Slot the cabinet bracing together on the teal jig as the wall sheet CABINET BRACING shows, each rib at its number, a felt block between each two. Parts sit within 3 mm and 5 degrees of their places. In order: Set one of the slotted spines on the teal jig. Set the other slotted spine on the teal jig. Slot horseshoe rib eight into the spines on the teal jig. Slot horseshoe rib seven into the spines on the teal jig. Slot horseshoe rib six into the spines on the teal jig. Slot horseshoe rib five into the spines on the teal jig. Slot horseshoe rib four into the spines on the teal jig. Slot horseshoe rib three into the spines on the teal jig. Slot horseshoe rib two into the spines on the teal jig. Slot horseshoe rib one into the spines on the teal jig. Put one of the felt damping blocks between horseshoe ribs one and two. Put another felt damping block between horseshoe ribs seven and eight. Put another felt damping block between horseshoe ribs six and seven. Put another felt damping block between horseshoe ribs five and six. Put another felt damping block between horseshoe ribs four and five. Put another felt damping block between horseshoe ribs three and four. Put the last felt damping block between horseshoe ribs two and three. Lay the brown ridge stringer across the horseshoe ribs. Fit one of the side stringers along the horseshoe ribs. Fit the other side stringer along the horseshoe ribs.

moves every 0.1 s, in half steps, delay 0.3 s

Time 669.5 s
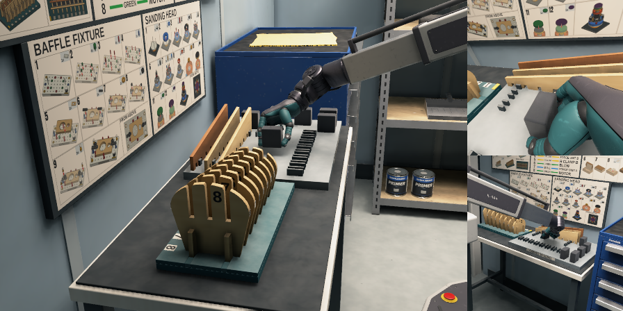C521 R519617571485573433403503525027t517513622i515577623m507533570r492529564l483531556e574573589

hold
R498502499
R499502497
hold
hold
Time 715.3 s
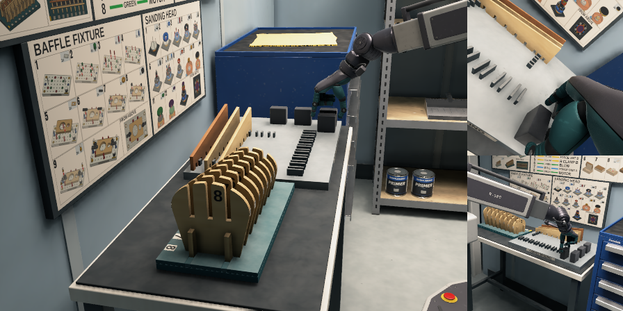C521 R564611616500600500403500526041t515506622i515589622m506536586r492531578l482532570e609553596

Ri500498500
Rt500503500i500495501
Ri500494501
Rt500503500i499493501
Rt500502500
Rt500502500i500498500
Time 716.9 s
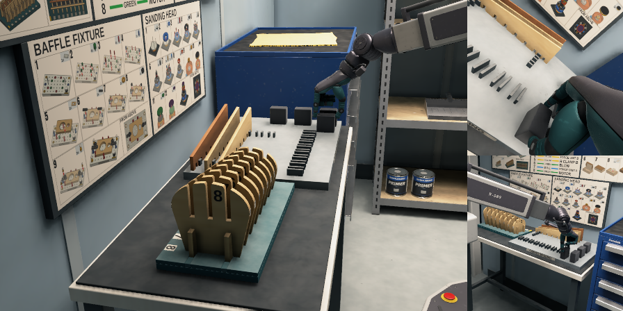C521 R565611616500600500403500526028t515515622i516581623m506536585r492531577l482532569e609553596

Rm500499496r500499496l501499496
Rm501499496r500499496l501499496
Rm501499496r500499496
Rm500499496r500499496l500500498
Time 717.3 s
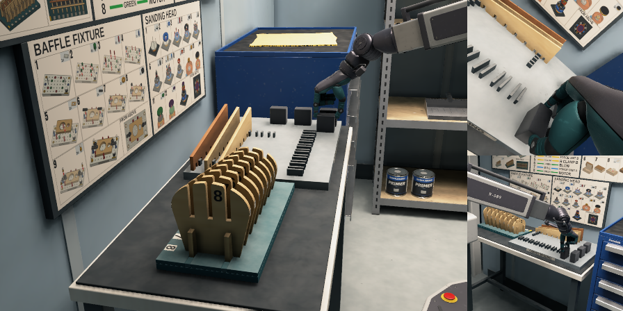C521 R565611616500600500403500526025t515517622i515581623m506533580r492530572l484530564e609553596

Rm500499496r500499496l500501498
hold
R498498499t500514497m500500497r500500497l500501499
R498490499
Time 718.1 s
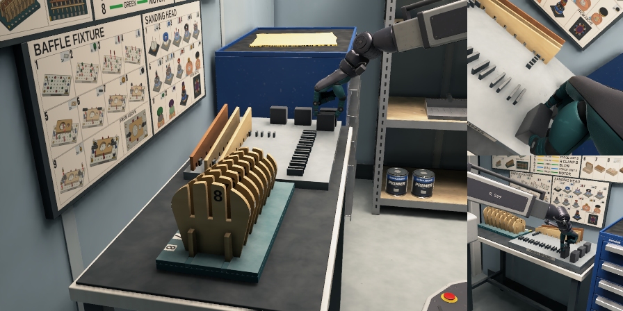C521 R564609616500600500403500526025t514516622i515580623m507532571r492528566l483531558e609551596

R462458445
R454470429
R451476421
R448482422
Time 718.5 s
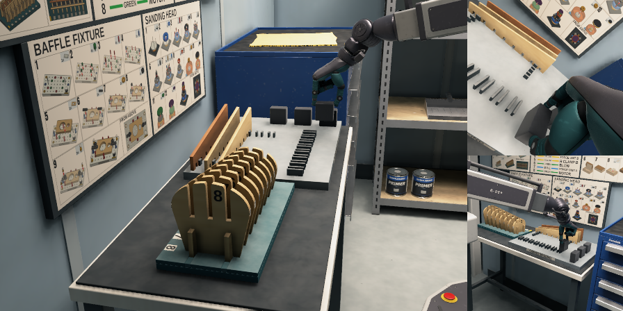C521 R560598609500600500403500526026t514516622i516579623m507533570r492529564l483531556e606542590

R449484424
R448484424
R447482421
R447484421t502515497i500488499l500500501
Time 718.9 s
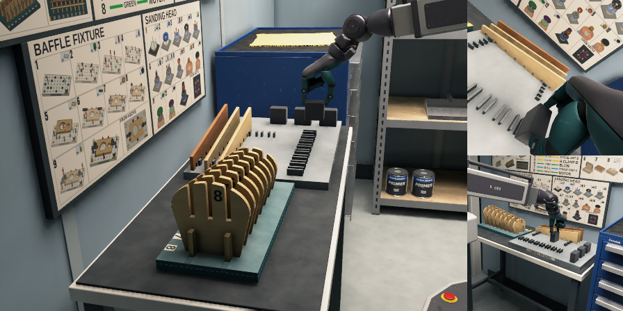C521 R549594592501600501404500526026t514515622i516579623m507533570r492529564l483531556e598539576

R448486422
R448484422
R449482424
R447484425
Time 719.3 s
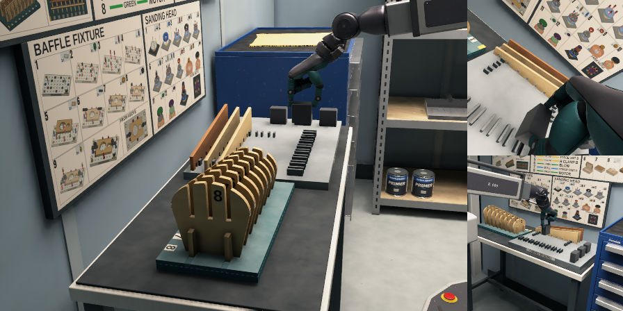C521 R538590574501600501404500526025t515516622i515580623m507533570r492529564l483531557e588536561

R443482424
R445480425
R448482424
R447482421
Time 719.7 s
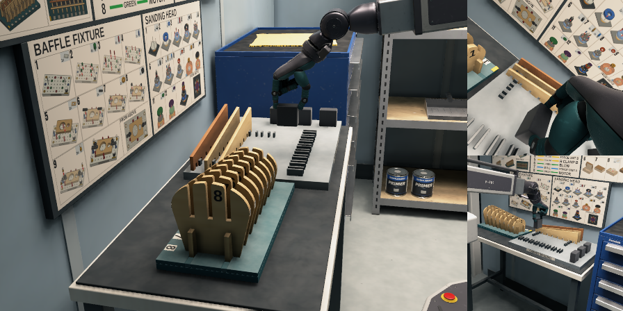C521 R526586556501600501404500526025t515516621i515580623m507533570r492529564l483531557e578532548

R445478420499500502500
R446480423
R448484424
R453486421
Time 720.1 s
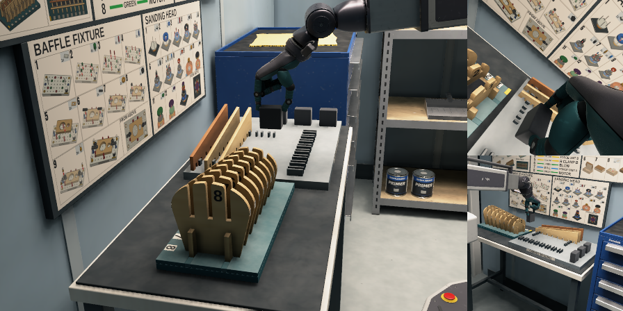C521 R514581539500600501404500526025t515516621i515580623m507533570r492529564l483531557e567529533

R460486416
R467490412
R473494410
R475494409
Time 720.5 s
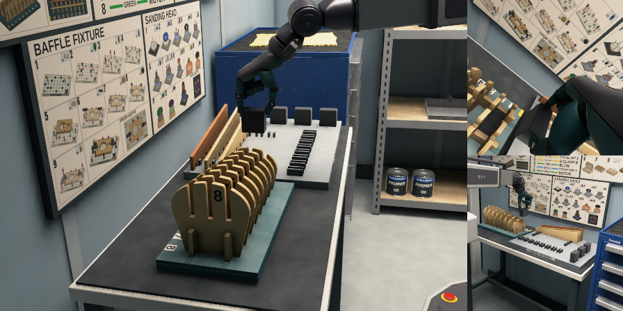C521 R504578520500600501404500526025t515516621i515580623m507533570r492529564l483531557e557526518

R475492411
R473492415
R471492418
R475492425
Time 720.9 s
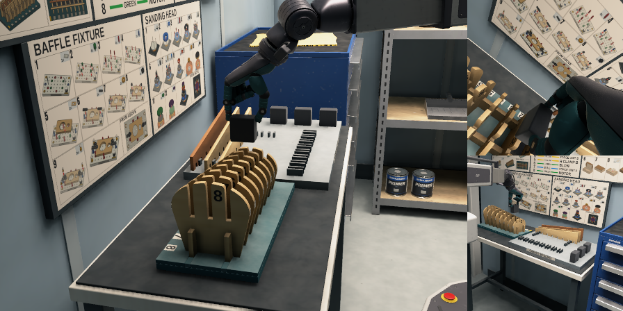C521 R498577500500600501404500526025t515516621i515580623m507533570r492529564l483531557e551525500

R480494433
R483496443
R487498453
R492504466
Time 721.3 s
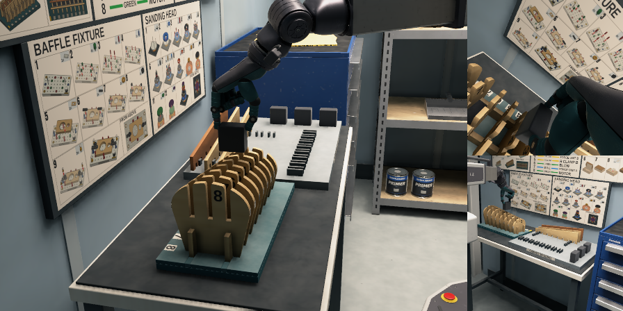C521 R493575482500600501404500526025t515516621i515580623m507533570r492529564l483531557e545524486

R495512476
R496512483
R498508490
R500504496t500514498i502486500
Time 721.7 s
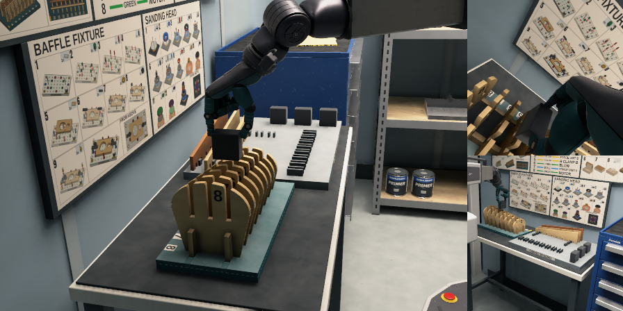C521 R491576474500600501404500526025t515516621i515580623m507533570r492529564l483531557e543525478

hold
hold
R498500504
hold
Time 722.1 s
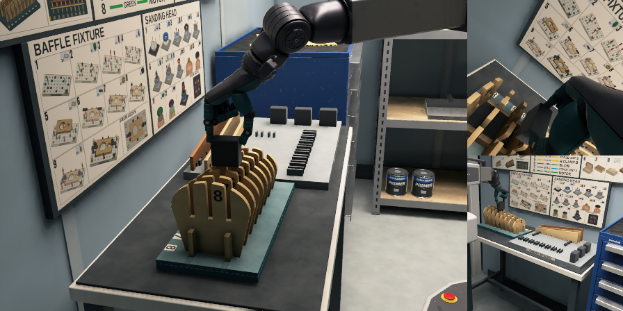C521 R491578472500600500404500526025t514516622i516580623m507533570r492529564l483531557e543526476

Rt502516497i500488499
hold
R500498504
hold
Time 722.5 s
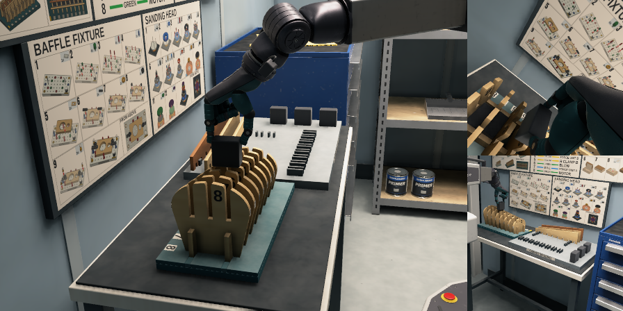C521 R491578472500600500404500526026t514515622i516579623m507533570r492529564l483531557e543526477

hold
R499500502
hold
R499502502500502500500
R497504501500504500500
R496506498500504500500
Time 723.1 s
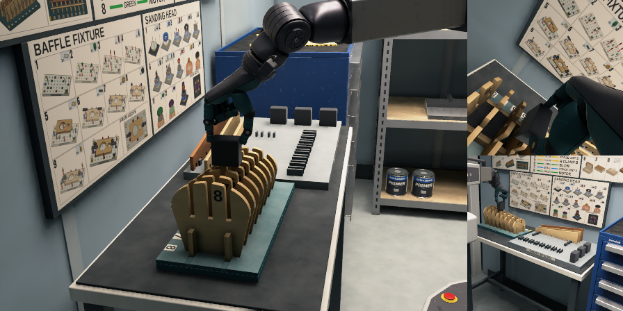C521 R491578472500600500404500526025t514516622i515580623m507533570r492529564l483531557e543526477

R498506495
R498506495
R496506498
R497508501
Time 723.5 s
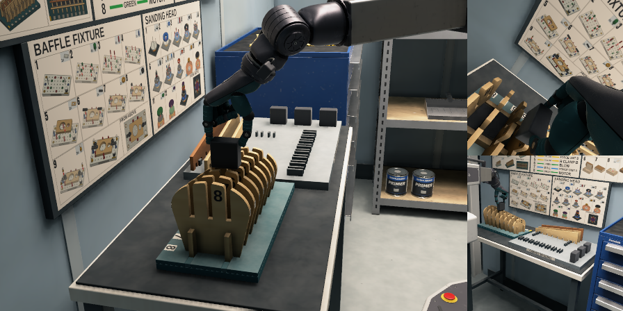C521 R491579471500600500404500529025t514516622i515580623m507533570r492529564l483531557e542527476

R499510502
R500508500
R500508500
R499506502
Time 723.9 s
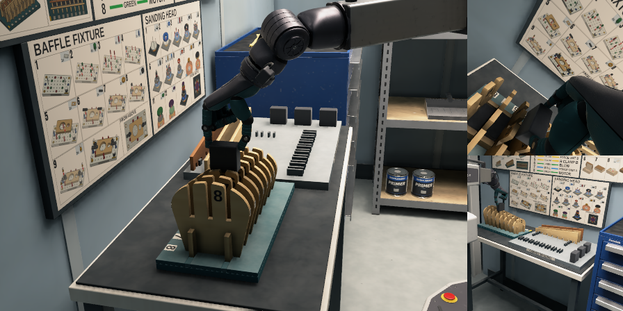C521 R490581471500600500404500529025t514516622i515580623m507533570r492529564l483531557e542529475

hold
hold
R499504502
R502510501
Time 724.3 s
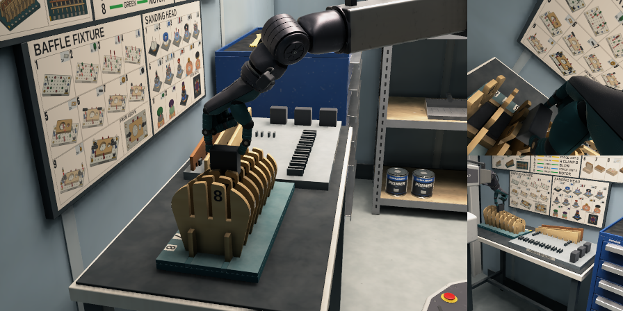C521 R490582471500600500404500529025t514516622i515580623m507533570r492529564l483531557e542530475

R502520501
R501528503
R500534504t502514498
R500538506
R500538504
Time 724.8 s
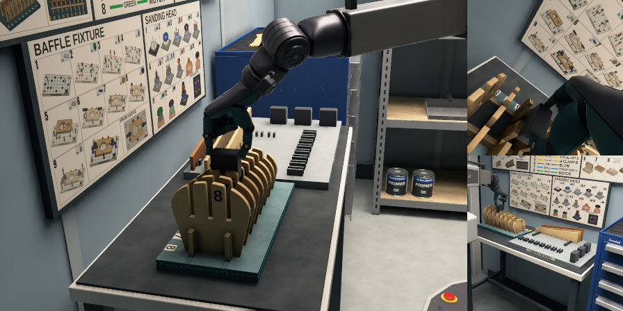C521 R491585471500600500404500529025t514516622i515580623m507533570r492529564l483531557e542534475

R501538503
R502534501
R499526502
R499518502
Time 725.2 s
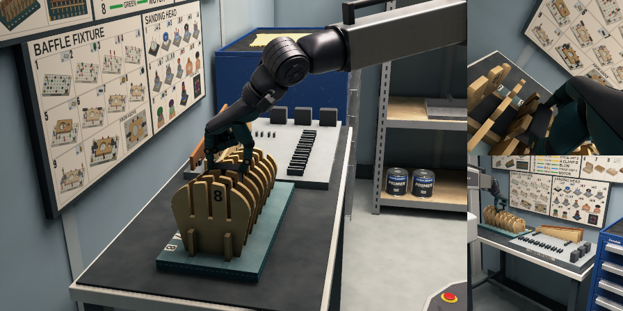C521 R491594471500600500404500529025t515516622i515580623m507533570r492529564l483531557e542541475

R501512503
R501506503
hold
hold
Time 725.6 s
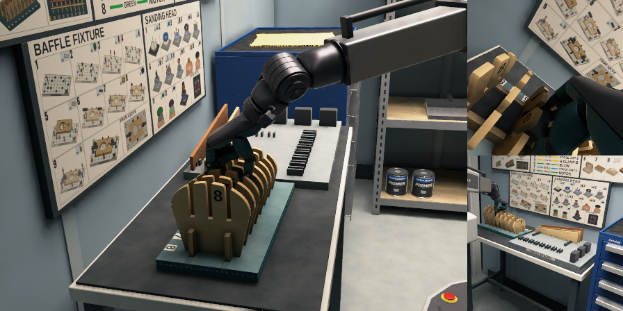C521 R491599471500600500404500529025t515516622i515580623m507533570r492529564l483531557e542545475

Rt501507499i501493500r500500499
Rt500501500i500501500r500500499l500500499
Rt500499500r499500500l499500500
Rr499500500l500500501
Rt500499500i499500500r500500501l501500501
Rt500499500i500501500r501500500l501500500
Rt500495500i500505500m500500501l501500501
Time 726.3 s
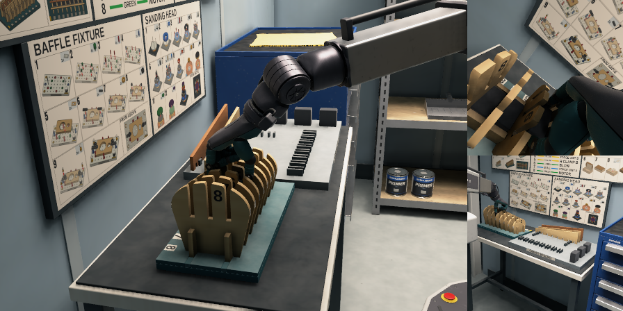C521 R491600471500600500404499529028t515515622i515582623m507533570r491529564l482531556e542545475

Rt500493500i500506499m500502506r500500503l500500502
Rm500502512r499502509l500501509
Ri500502500m499501513l500500506
Rm499504513r500501506l500501509
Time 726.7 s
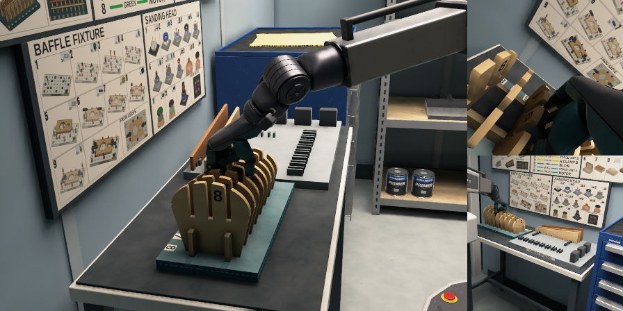C521 R491600471500600500404499529033t515511622i515585623m507533570r492529565l482531557e542545475

Rm499503509r500501504l500501506
Rm500502503r500501503l500502506
Rm500500499r500501502l500501502
Rr500500501l500501502
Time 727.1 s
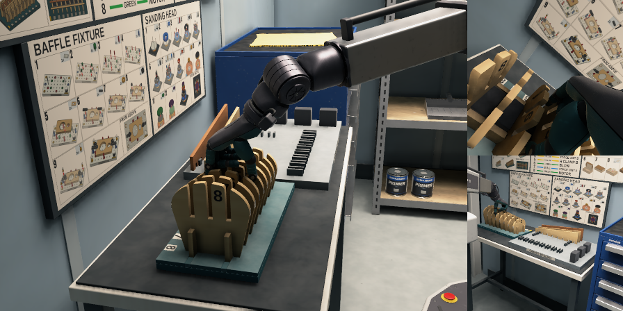C521 R491600471500600500404500529040t515507622i515588622m506536587r492530574l482531566e542545475

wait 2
R499488502
R500474500
R499460502
R498448504
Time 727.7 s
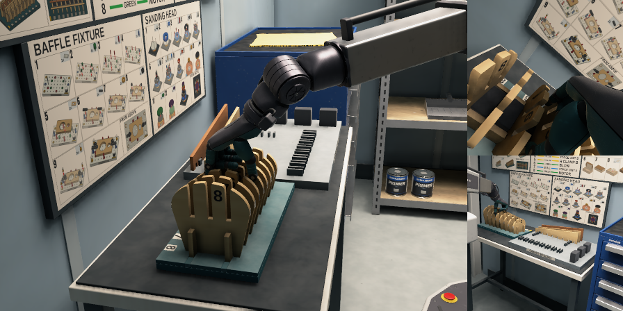C521 R491600471500600500404500529041t515507622i515588622m506537587r491531578l482532570e542544475

R503446519
R510450537
R518476560
R523500579
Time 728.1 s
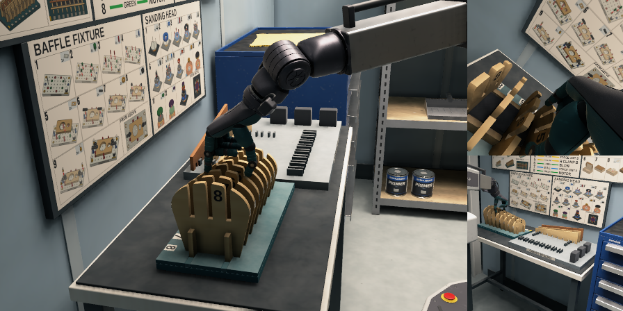C521 R491590472500600500404499529041t515507622i515588622m506537587r491531578l482532570e543535477

R525512591
R527514596
R528514594
R526516593
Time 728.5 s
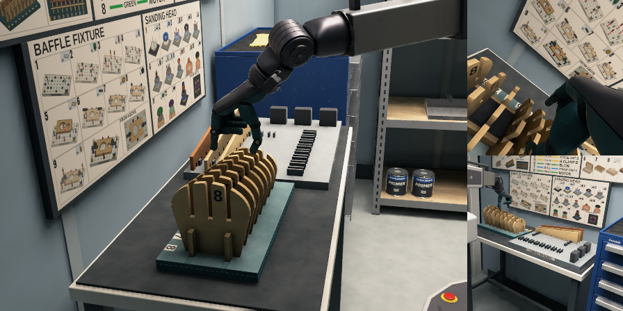C521 R495586486500600500404499528041t515507622i515588622m506537587r491531578l482532570e548534491

R525514595500502500500
R527510596
R526510598
R524512597
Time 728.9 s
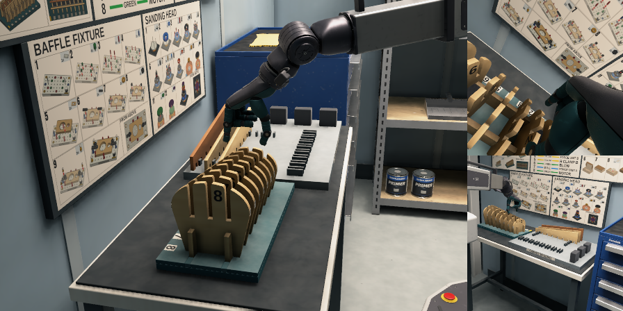C521 R501589507499600500404500529041t515507622i515588622m506537587r491531578l482532570e554536508

R521510594
R519506593501498498500
R519504595
R519504599
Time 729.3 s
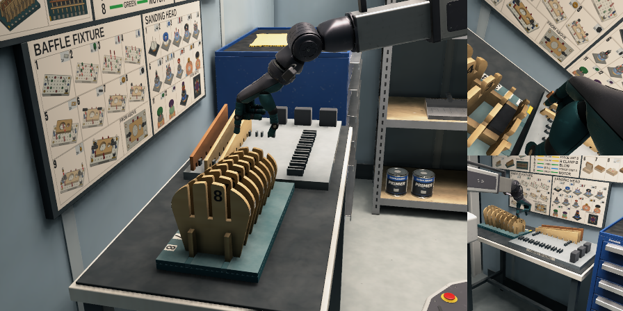C521 R507592528499600500404499529041t515507622i515588622m506537587r491531578l482532570e560538526

R519506599
R520506597
R520504597
R519502595
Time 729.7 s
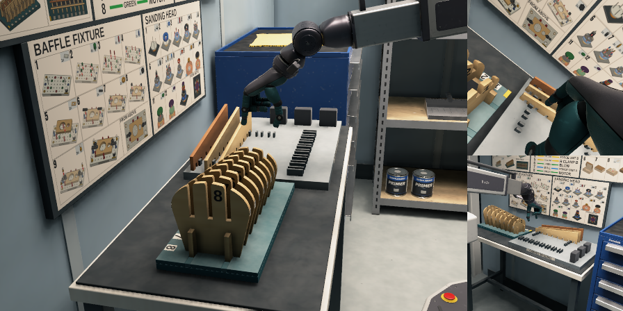C521 R511593549500600500404500528041t515507622i515588622m506537587r491531578l482532570e564539544

R519500595
R520500595502498501500
R520502597
R519502595
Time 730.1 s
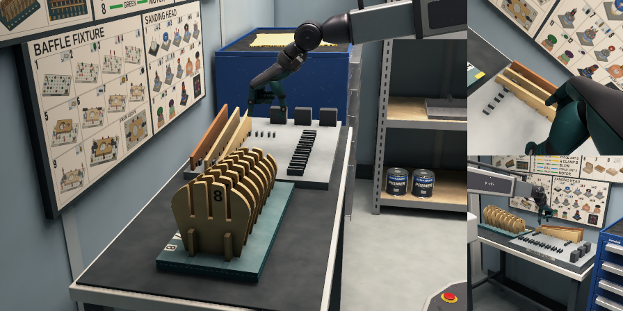C521 R515594570500600500404500528041t515507622i515588622m506537587r491531578l482532570e567539562

R519502595501500498500
R516504596
R515506598
R516508596500498500500
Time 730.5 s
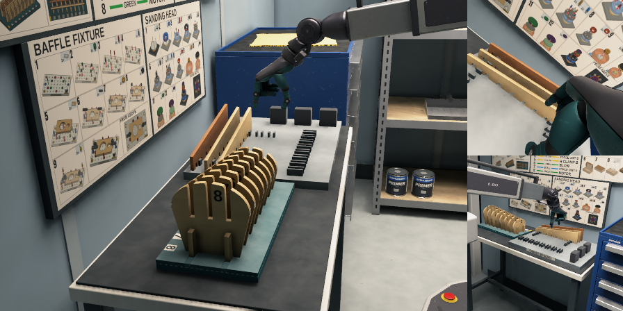C521 R520594591500600500404500527041t515507622i515588622m506537587r491531578l482532570e570540580

R517508594
R517506594
R518504590
R517506588
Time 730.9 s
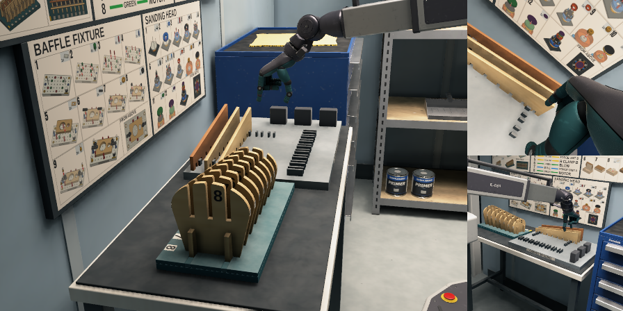C521 R524595613500600500403500526041t515507622i515588622m506537587r491531578l482532570e572541599

R516508576
R513508562
R506516542
R501528522
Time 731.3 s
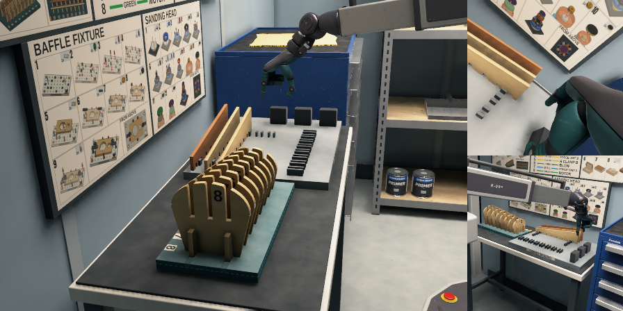C521 R527597633500600500403500526041t515507622i515588622m506537587r491531578l482532570e575542616

R501532509
R499530502
R500522500
R500514500
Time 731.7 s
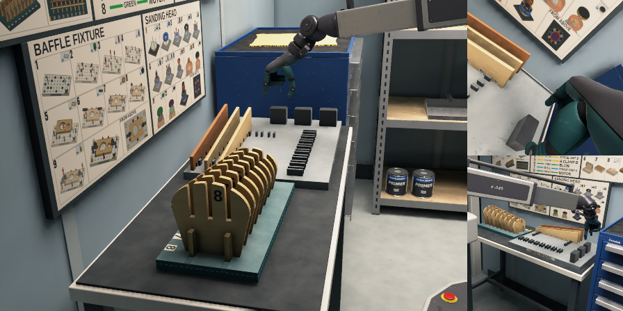C521 R529601641500600500403500526041t515507622i515588622m506537587r491531578l482532570e575547621

hold
R500502500
hold
hold
